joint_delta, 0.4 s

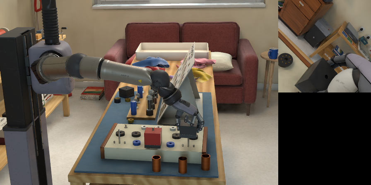R joints 116 48 43 49 -52 -46 -8, 643 -404 124, -1 6 -100, 100 -5 -1, 50, tips 12 9 105, 19 71 106, 6 71 105, -9 36 46. Torso joints 730. Base. Camera 667 -1799 718, -13 94 -31, 99 13 -3

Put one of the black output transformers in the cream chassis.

R498502498504500506501485t503537490i499480497m499481495r500500500 B500500500
